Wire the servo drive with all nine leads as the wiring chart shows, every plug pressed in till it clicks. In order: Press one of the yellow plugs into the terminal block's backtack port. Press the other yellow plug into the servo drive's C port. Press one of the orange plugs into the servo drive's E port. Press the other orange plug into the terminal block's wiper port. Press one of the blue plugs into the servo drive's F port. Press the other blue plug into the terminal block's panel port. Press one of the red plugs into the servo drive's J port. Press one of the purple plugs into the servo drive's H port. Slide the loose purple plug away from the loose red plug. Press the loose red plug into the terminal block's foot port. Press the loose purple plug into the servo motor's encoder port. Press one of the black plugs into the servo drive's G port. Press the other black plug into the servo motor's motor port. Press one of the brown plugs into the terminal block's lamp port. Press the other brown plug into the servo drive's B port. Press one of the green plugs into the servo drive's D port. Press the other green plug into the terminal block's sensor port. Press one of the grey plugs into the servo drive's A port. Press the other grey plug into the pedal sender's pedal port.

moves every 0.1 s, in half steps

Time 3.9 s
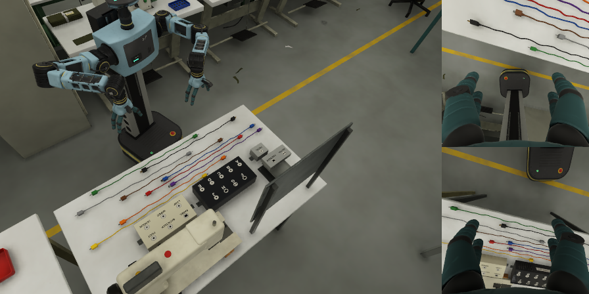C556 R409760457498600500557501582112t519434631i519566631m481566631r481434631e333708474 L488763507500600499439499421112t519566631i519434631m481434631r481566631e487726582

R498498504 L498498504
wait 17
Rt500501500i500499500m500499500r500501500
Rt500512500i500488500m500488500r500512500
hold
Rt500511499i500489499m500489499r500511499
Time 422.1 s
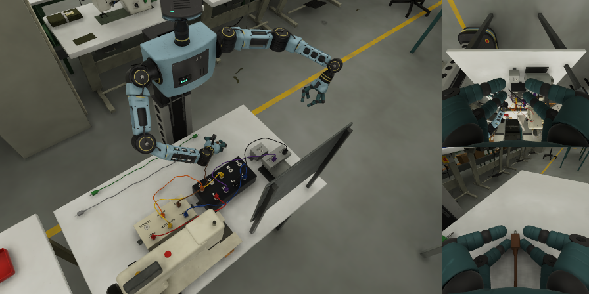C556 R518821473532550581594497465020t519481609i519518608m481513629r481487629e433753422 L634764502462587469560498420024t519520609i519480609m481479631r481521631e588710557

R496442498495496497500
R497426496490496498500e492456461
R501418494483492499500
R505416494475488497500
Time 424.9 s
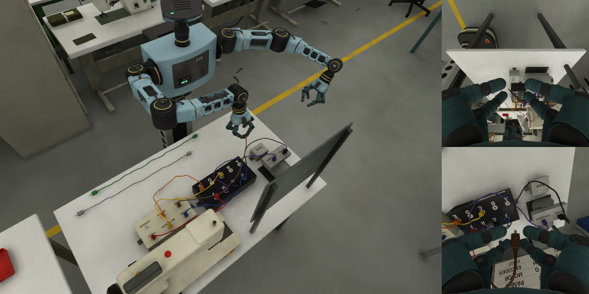C556 R545753437519597484590489542020t519481609i519518608m481513629r481487629e463693414 L634764502462587469560498420024t519520609i519480609m481479631r481521631e588711558

R537488407462482496500
R534492408462482496500
R524496421462484496500
R510500436464484496500
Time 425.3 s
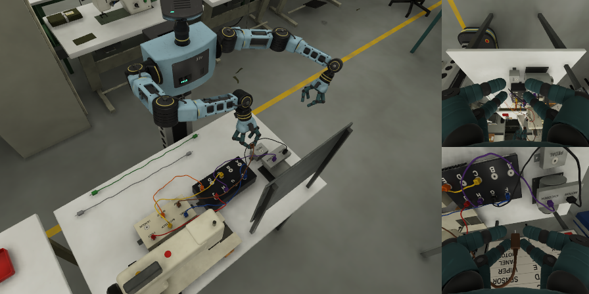C556 R551751422523591466585497552020t519481609i519518608m481513629r481487629e464691415 L634764502462587469560498420024t519520609i519480609m481479631r481521631e588710558

R490514460473490496500
R473534483484494497500
R455564501e483516485
R445588514
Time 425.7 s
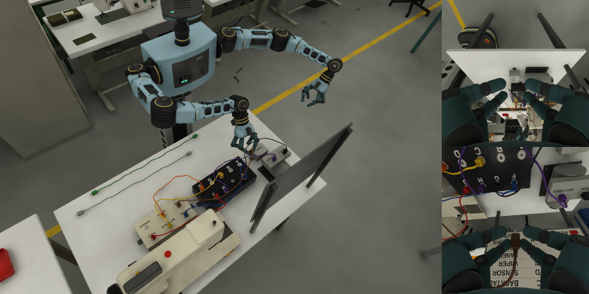C556 R549756417527586457583502556020t519481609i519518608m481513629r481487629e462692413 L634764502462587469560498420024t519520609i519480609m481479631r481521631e588710558

R442608521
R442618526
R445616527
R452610528e502548496
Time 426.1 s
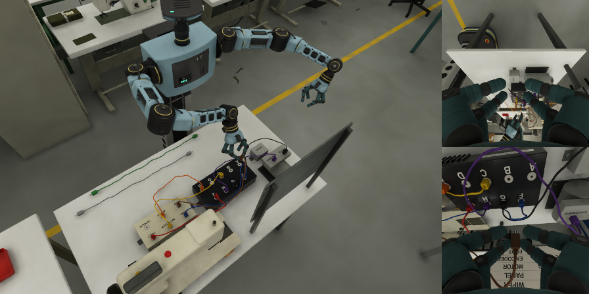C556 R540775420527586457583503556020t519481609i519518608m481513629r481487629e459699411 L634764502462587469560498420024t519520609i519480609m481479631r481521631e588710557

R457606526
R464602525
R472598518
R482588509
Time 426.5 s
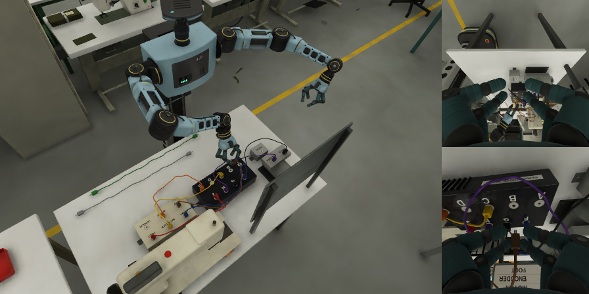C556 R534792424527586457583503556020t519481609i519518608m481513629r481487629e461708411 L634764502462587469560498420024t519520609i519480609m481479631r481521631e588710558

R491572505
R494554504
R496534503e510514507
hold
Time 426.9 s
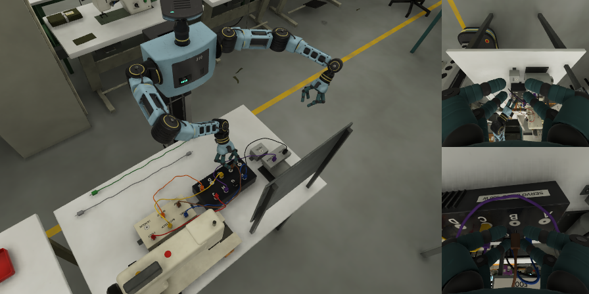C556 R533803425527586457583503556020t519481609i519518608m481513629r481487629e462714413 L634764502462587469560498420024t519520609i519480609m481479631r481521631e588710558

hold
hold
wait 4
R496500498
R495502497
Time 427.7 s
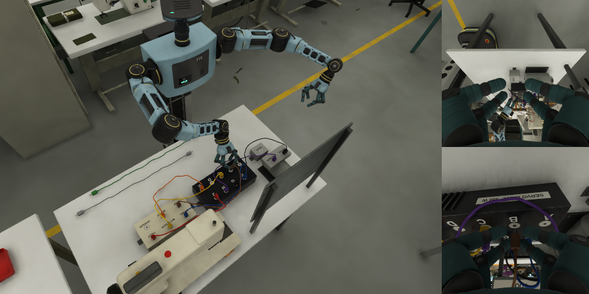C556 R533803425527586457583502556020t519481609i519518608m481513629r481487629e463714413 L634764502462587469560498420024t519520609i519480609m481479631r481521631e588711558

R495504497
hold
R497504501
hold
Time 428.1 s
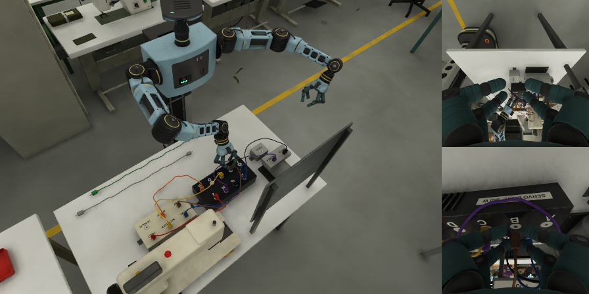C556 R533804424527586457583503556020t519481609i519518608m481513629r481487629e463714413 L634764502462587469560498420024t519520609i519480609m481479631r481521631e588711558

R497504501
hold
R497502501
R497502501
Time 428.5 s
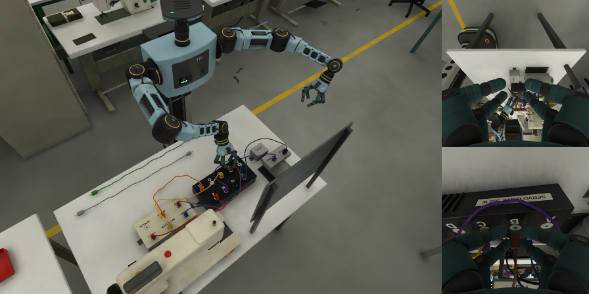C556 R533805425527586457583503556020t519481609i519518608m481513629r481487629e463715413 L634764502462587469560498420024t519520609i519480609m481479631r481521631e588711558

R497504501
hold
R497502501
R495502502
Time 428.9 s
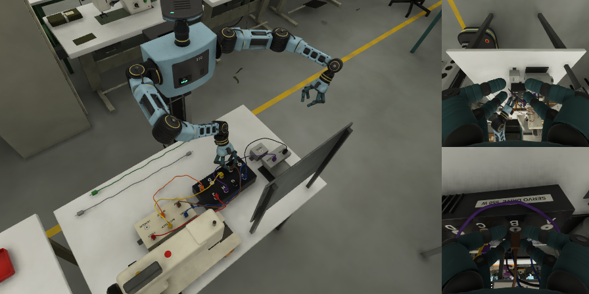C556 R533805425527586457583503556020t519481609i519518608m481513629r481487629e463715413 L634764502462587469560498420024t519520609i519480609m481479631r481521631e588711558

R494504504
hold
R496504503
hold
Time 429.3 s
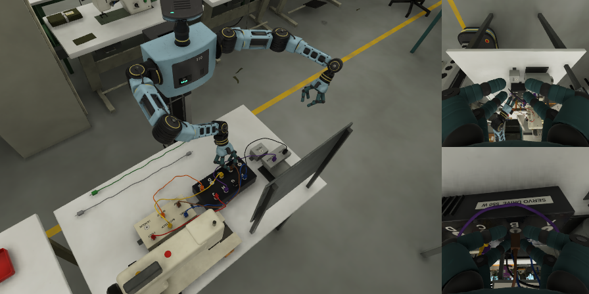C556 R533806425527586457583503556020t519481609i519518608m481513629r481487629e463716413 L634764502462587469560498420024t519520609i519480609m481479631r481521631e588711558

hold
hold
hold
R496502500
R496506500
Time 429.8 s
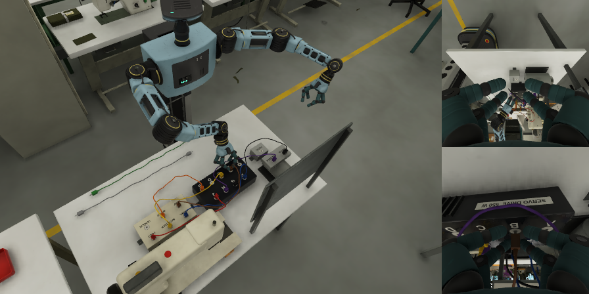C556 R533806425527586457583503556020t519481609i519518608m481513629r481487629e463716413 L634764502462587469560498420024t519520609i519480609m481479631r481521631e588711558

R496510500
hold
R497510501
hold
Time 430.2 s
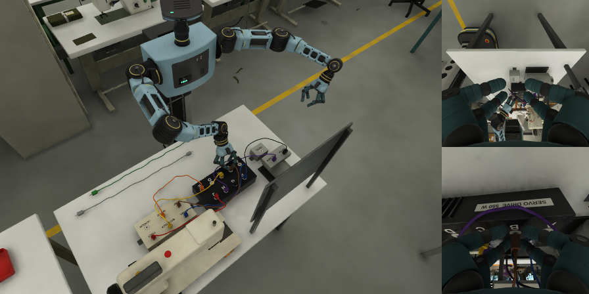C556 R533807425527586456583503556020t519481609i519518608m481513629r481487629e463716414 L634764502462587468560497420024t519520609i519480609m481479631r481521631e588711557

R498510499
R496510498
R496510498
R496512498
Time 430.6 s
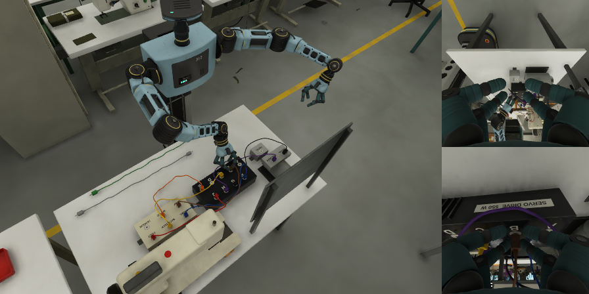C556 R533807425527586456583503556020t519481609i519518608m481513629r481487629e463717414 L634764502462587468560497420024t519520609i519480609m481479631r481521631e588711557

hold
hold
R498506499
R497506501
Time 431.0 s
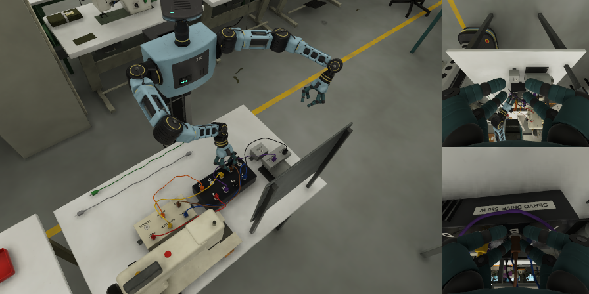C556 R533809425527586457583503556020t519481609i519518608m481511628r481490628e463718414 L634764502462587469560498420024t519520609i519480609m481479631r481521631e588711557

R497506501
R496508500
hold
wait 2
R498502499
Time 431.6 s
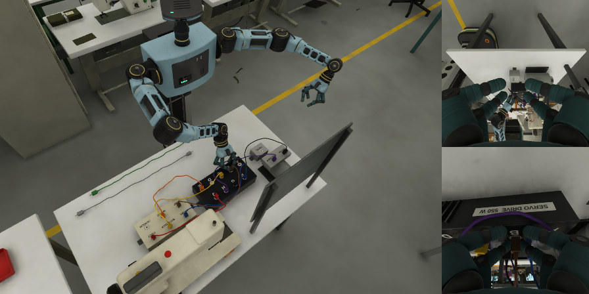C556 R533809425527586457583503556020t519482608i519518608m481510628r481490628e463718414 L634764502462587469560498420024t519520609i519480609m481479631r481521631e588711557

hold
hold
hold
R496500500
R496498500
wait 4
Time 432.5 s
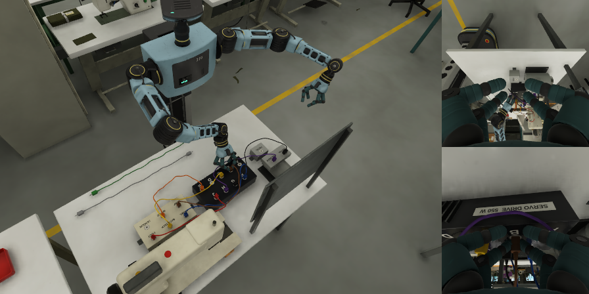C556 R533809425527586457583503556020t519481609i519518608m481510628r481490628e463718414 L634764502462587469560498420024t519520609i519480609m481479631r481521631e588711558

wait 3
Rm500507498r500493498
hold
Rm500507498
Rm500509500r500491500
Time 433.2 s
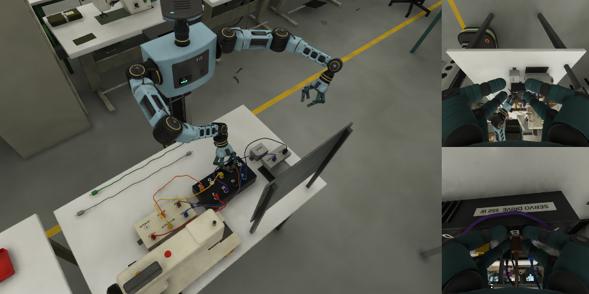C556 R532809425527586457583503556020t519481609i519518608m481517626r481484626e463718414 L634764502462587469560498420024t519520609i519480609m481479631r481521631e588711558

Rm500506503r500493503
Rm500502503r500497503
Rm500499503r500500503
Rm500499502r500500503
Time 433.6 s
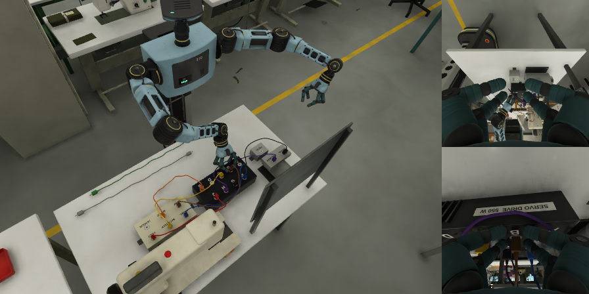C556 R533809425527586457583503556020t519481609i519518608m481521630r481479629e463718414 L634764502462587469560498420024t519520609i519480609m481479631r481521631e588711558

hold
Rm500500501
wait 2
R497482501
R496464503
R491442509
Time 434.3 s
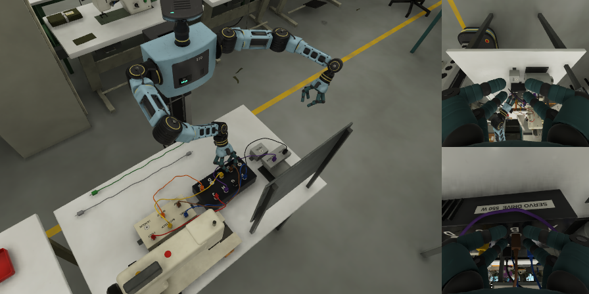C556 R532807425527586457583503556020t519481609i519518608m481521631r481479631e463717413 L634764502462587469560498420024t519520609i519480609m481479631r481521631e588711558

R483428517503500499500
R472422531512506499500
R462422548521514497500e471460482
R449428567529520496500
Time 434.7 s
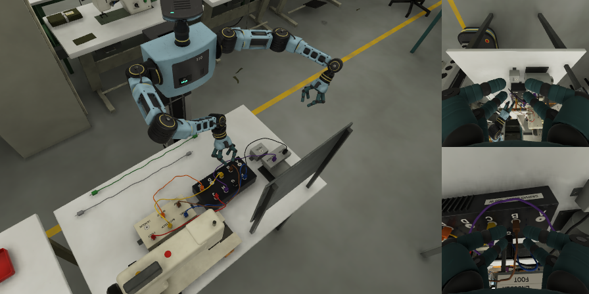C556 R529795430527588461584499554020t519481609i519518608m481521631r481479631e459710410 L634764502462587469560498420024t519520609i519480609m481479631r481521631e588711558

R442436577531522495500
R443452575533522496500
R449466567533522496500
R458482557533522496500
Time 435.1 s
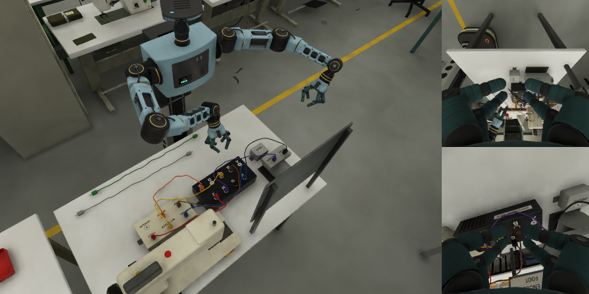C556 R520786442526593474590487542020t519481609i519518608m481521631r481479631e452708408 L634764502462587469560498420024t519520609i519480609m481479631r481521631e588711557

R465492547533522496500
R472500542535522496500e466516488
R474504536535522496500
R476506533534522494500
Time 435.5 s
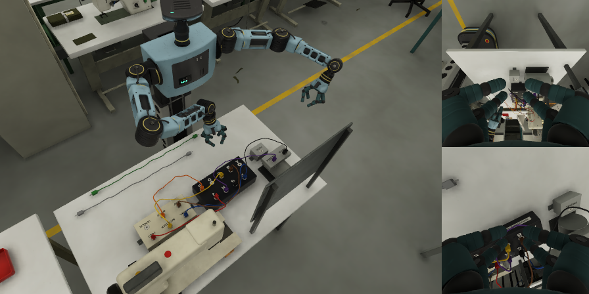C556 R516786450526596489594478527020t519481609i519518608m481521631r481479631e447711406 L634764502462587469560498420024t519520609i519480609m481479631r481521631e588711557

R477508531534522494500
R480510528534522494500
R481512526534522494500
R482514525534522494500
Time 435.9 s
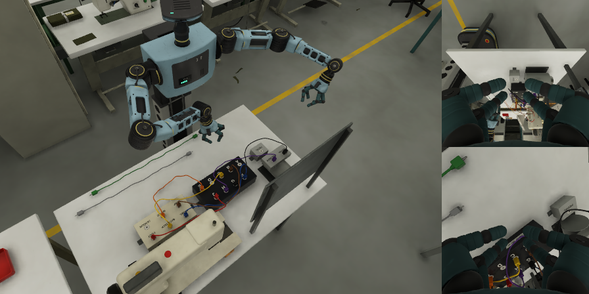C556 R513787455528596502595472512020t519481609i519518608m481521631r481479631e440715405 L634764502462587469560498420024t519520609i519480609m481479631r481521631e588711557

R481514522533522496500
R481516522533522496500
R479516521534522494500
R478516523534522494500
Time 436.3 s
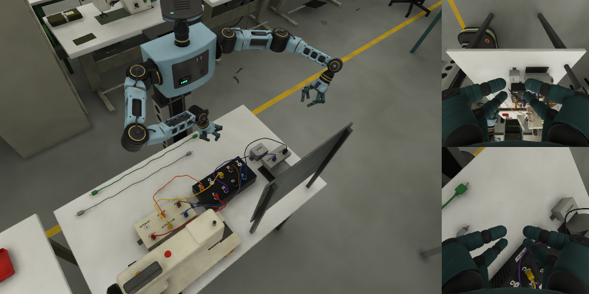C556 R510790459533593518594468492020t519481609i519518608m481521631r481479631e432720404 L634764502462587469560498420024t519520609i519480609m481479631r481521631e588711557

R478516523534522494500
R476516524534522494500
R476518524534522494500
R472518527532520493500e449518509
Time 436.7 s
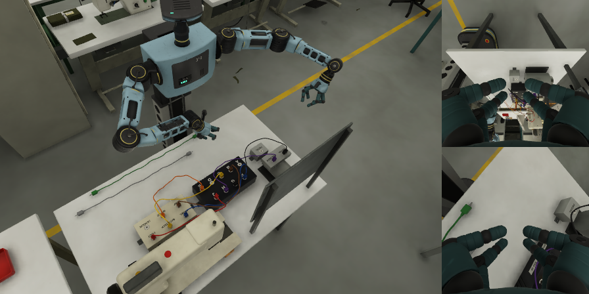C556 R507792463538588529592468475020t519481609i519518608m481521631r481479631e423724405 L634764502462587469560498420024t519520609i519480609m481479631r481521631e588711557

R470518530532522493500
R468516531534522494500
R464514534534522494500
R461514532534522494500
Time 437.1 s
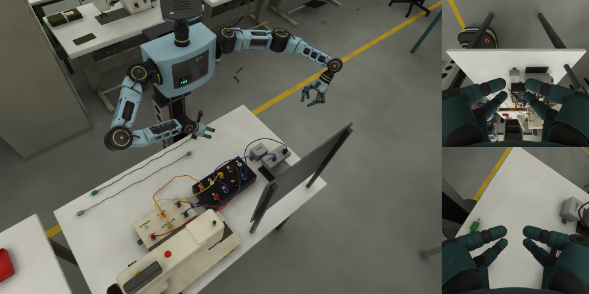C556 R502796469546579541586472456020t519481609i519518608m481521631r481479631e414727408 L634764502462587469560498420024t519520609i519480609m481479631r481521631e588711557

R458516533534522494500
R458522533533522496500
R459524532533520496500
R457526531533520496500
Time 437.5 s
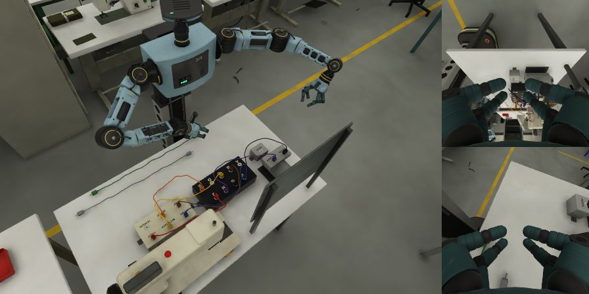C556 R496799474554569548578479441020t519481609i519518608m481521631r481479631e404730412 L634764502462587469560498420024t519520609i519480609m481479631r481521631e588711557

R457528531532522493500
R460534534532522493500
R462540533532522493500
R466550530529518496500
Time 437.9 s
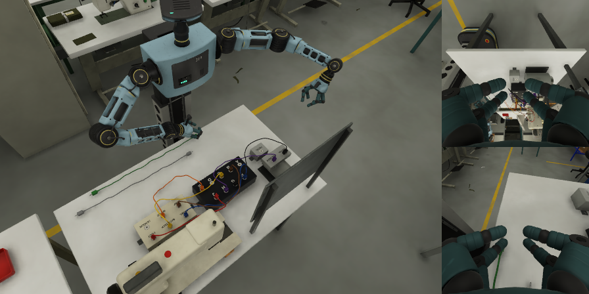C556 R490804480563557553570489429020t519481609i519518608m481521631r481479631e397733416 L634764502462587469560498420024t519520609i519480609m481479631r481521631e588711557

R470558526523514498500
R476558522517510497500
R482552516510508498500
R487534509
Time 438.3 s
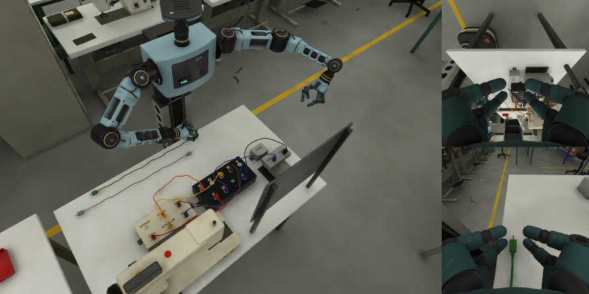C556 R486813484568550554564496423020t519481609i519518608m481521631r481479631e397738419 L634764502462587469560498420024t519520609i519480609m481479631r481521631e588711557

hold
hold
R497502501500500500500
hold
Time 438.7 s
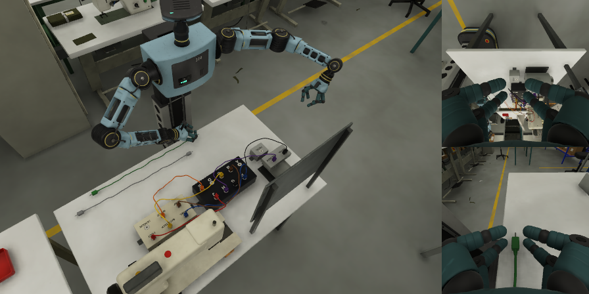C556 R485815484568549554563496423020t519481609i519518608m481521631r481479631e397740420 L634764502462587469560498420024t519520609i519480609m481479631r481521631e588711557

hold
hold
R499500502
R501504503
R503508504
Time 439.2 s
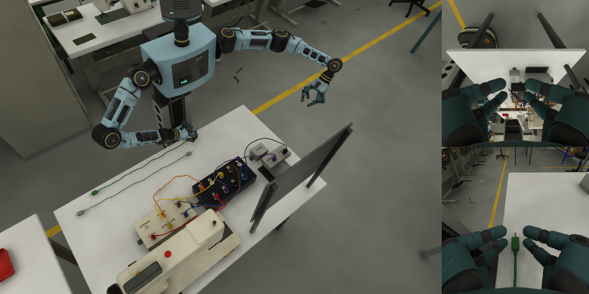C556 R486816484568549554564496423020t519481609i519518608m481521631r481479631e398740420 L634764502462587469560498420024t519520609i519480609m481479631r481521631e588711557

R503512504
R502512505
R500512504
R499512502
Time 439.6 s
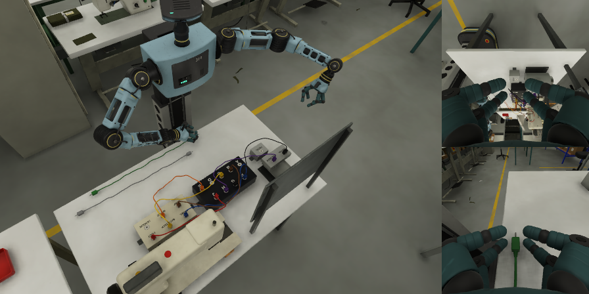C556 R486818485568549554564496423020t519481609i519518608m481521631r481479631e399742420 L634764502462587469560498420024t519520609i519480609m481479631r481521631e588711557

R500512500
R500512500
R498512499
R497512501
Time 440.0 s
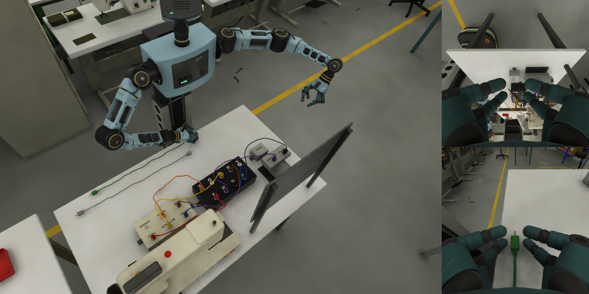C556 R487820485568549554564496423020t519481609i519518608m481521631r481479631e400743420 L634764502462587469560498420024t519520609i519480609m481479631r481521631e588711557

R497512501
R497510501
hold
hold
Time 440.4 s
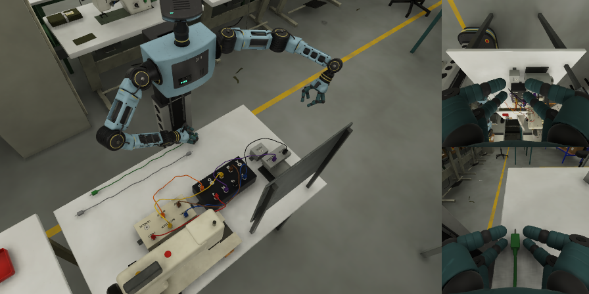C556 R487821485568549554564496423020t519481609i519518608m481521631r481479631e401743420 L634764502462587469560498420024t519520609i519480609m481479631r481521631e588711557

hold
hold
R496500498
hold
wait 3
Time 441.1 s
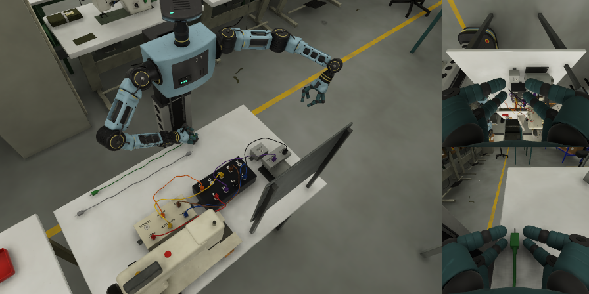C556 R486821485568549554563496423020t519481609i519518608m481521631r481479631e401743420 L634764502462587469560498420024t519520609i519480609m481479631r481521631e588711557

R497500501m500489499r500510500
Rm500484494r500516494
Rm500484494r500516494
Rm500484493r500516493
Rm500484493r500516493
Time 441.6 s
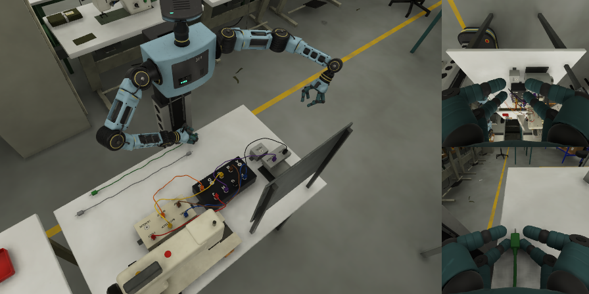C556 R486822485568549554564496423020t519481609i519518608m481513629r481486630e401743420 L634764502462587469560498420024t519520609i519480609m481479631r481521631e588711557

hold
Rm500485493
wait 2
R497484501
R497468501
R498448499498498499500
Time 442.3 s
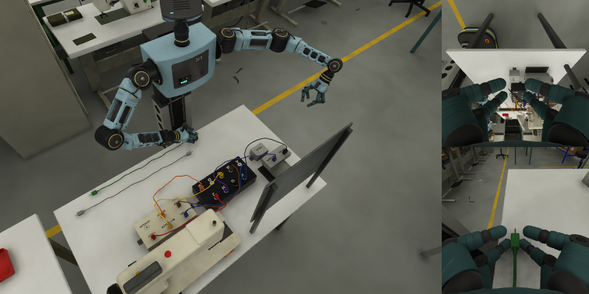C556 R486818485568549554564496423020t519481609i519518608m481513629r481486630e400742420 L634764502462587469560498420024t519520609i519480609m481479631r481521631e588711557

R501436494496496500500
R509430467488492501500
R516432437484488501500
R523436418477484502500
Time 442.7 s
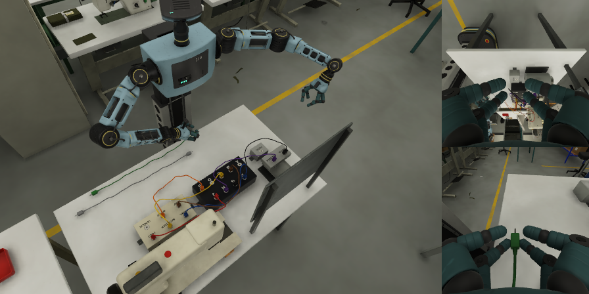C556 R487809480566553554566493426020t519481609i519518608m481513629r481486630e398734416 L634764502462587468560497420024t519520609i519480609m481479631r481521631e588711557

R525444413474480503500
R527452420471478504500
R526460426467478504500
R525464432464478505500e571396471
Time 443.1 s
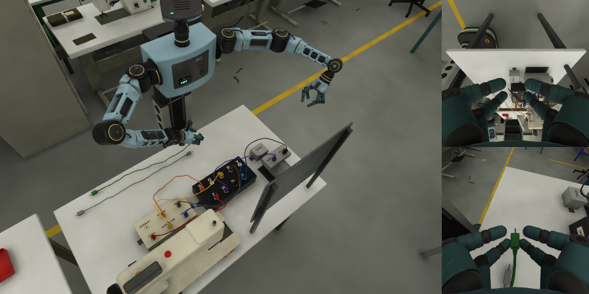C556 R492800466559562552575483436020t519481609i519518608m481513629r481486630e410715406 L634764502462587469560498420024t519520609i519480609m481479631r481521631e588711557

R525464437464476505500e544422487
R525464441464476505500
R525466446466474506500e514460498
R526468450467476504500e507472499
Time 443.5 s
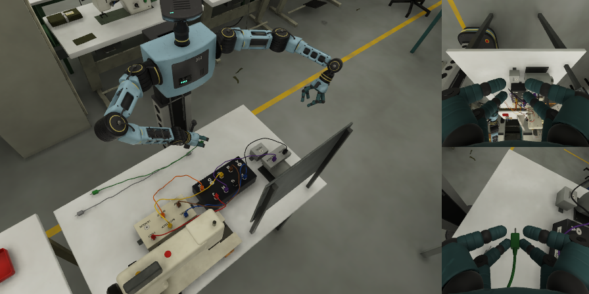C556 R497794455549575545584473453020t519481609i519518608m481513629r481486630e415704404 L634764502462587469560498420024t519520609i519480609m481479631r481521631e588711557

R525470452467476504500e509482500
R524472454465476504500e509488500
R522474453465476504500e509492500
R518478453465476504500e509496500
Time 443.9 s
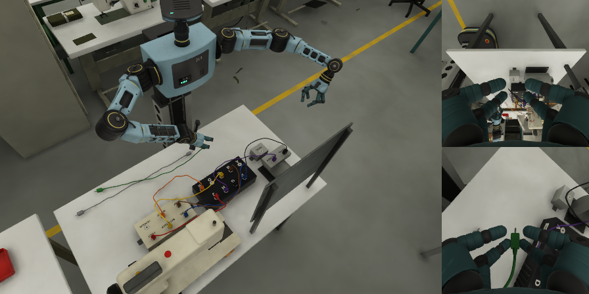C556 R501790447541584536590468471020t519481609i519518608m481513629r481486630e416701404 L634764502462587469560498420024t519520609i519480609m481479631r481521631e588711557

R515478454465476504500e512498499
R512480455465476504500e510498498
R509480458465478504500e512500499
R505482460465478504500
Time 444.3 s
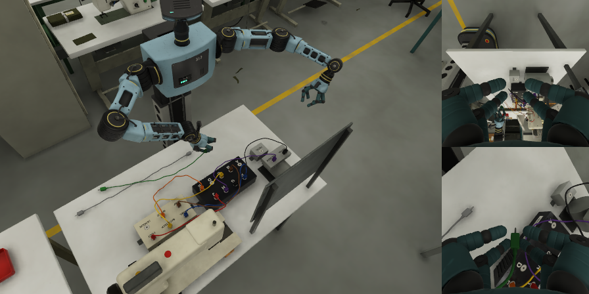C556 R503787440536590526593466488020t519481609i519518608m481513629r481486630e418701404 L634764502462587469560498420024t519520609i519480609m481479631r481521631e588711557

R503480460465478504500
R503480461467476504500
R500482462466476506500
R499482464464476505500
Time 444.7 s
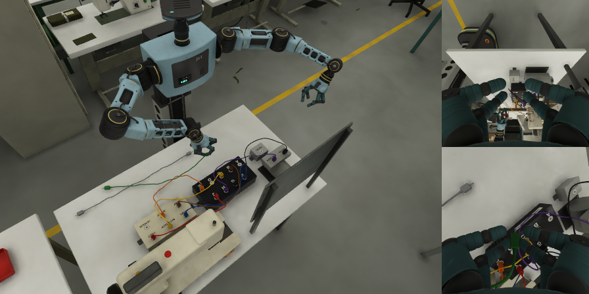C556 R504784432530595511595469510020t519481609i519518608m481513629r481486630e420698404 L634764502462587469560498420024t519520609i519480609m481479631r481521631e588710557

R497484463464476505500e513488501
R497486463465476504500e506498501
R497488463467476504500
R497490463465478504500
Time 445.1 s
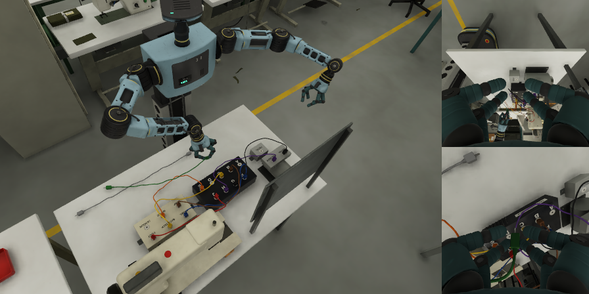C556 R504782426527596496593475528020t519481609i519518608m481513629r481486630e421696404 L634764502462587469560498420024t519520609i519480609m481479631r481521631e588711557

R500494462465478504500
R501496461465476504500
R502500457465476504500
R502506453464476505500e514506498
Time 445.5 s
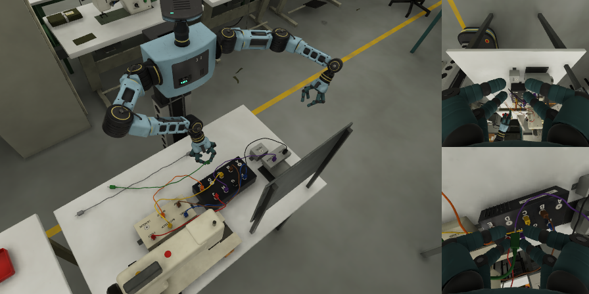C556 R504781419527594481588484545020t519481609i519518608m481513629r481486630e423694404 L634764502462587469560498420024t519520609i519480609m481479631r481521631e588711557

R505514447466478506500e511520494
R508524444467478504500
R510534445467478504500e511542494
R508546455468478503500
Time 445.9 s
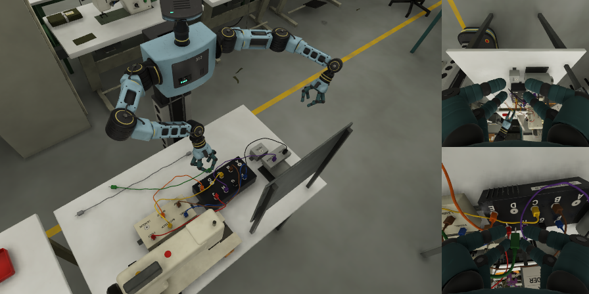C556 R506785410527591468583495556020t519481609i519518608m481513629r481486630e425698404 L634764502462587469560498420024t519520609i519480609m481479631r481521631e588711557

R506558468472482503500
R507570481482488500500
R505580494e522566499 Le501500494
R507572503
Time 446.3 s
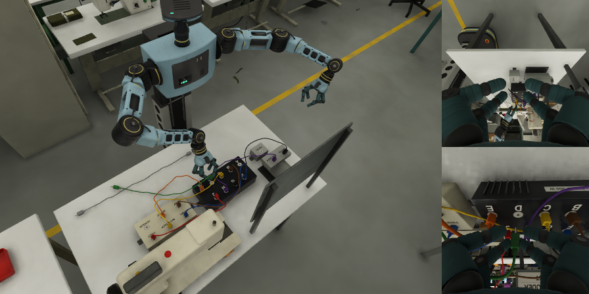C556 R508797406529587460577504563020t519481609i519518608m481513629r481486630e429706403 L634764502462587468560497420024t519520609i519480609m481479631r481521631e588711558

R507556508
R506532507
hold
R500504504
